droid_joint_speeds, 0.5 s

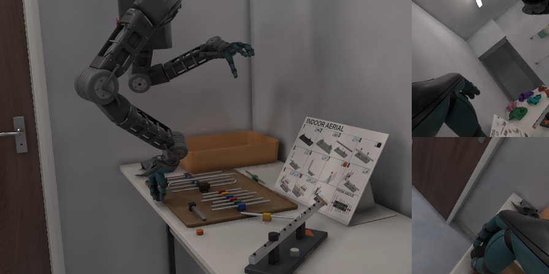R joints -45 18 -24 103 38 -60 -108, 6 -101 32, 0 0 -100, -45 89 0, 17, tips 15 30 124, 24 61 126, 6 62 125, -10 40 62. L joints -19 26 7 135 96 -63 -58, 359 121 460, 25 -66 -71, -24 67 -70, 96, tips 15 12 123, 21 -106 124, 4 -106 125, -13 -107 122. Torso joints 617. Base. Camera -70 -1809 579, 14 97 -20, 99 -15 -4

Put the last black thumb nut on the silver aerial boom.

[-0.10, 0.25, 0.49, 0.39, 0.46, -0.20, 0.16, 0.98, 0.001, 0.008, -0.003, 0.000, -0.005, -0.001, 0.000, -0.005, -0.002, 0.000, 0.003, -0.008, 0.00, 0.00, 0.00, 0.00, 0.00, 0.00, 0.01, 0.00, 0.000, 0.000, 0.000, 0.000, 0.000, 0.000, 0.000, 0.000, 0.000, 0.000, 0.000, 0.000, -0.002, 0.000, 0.000, 0.000]
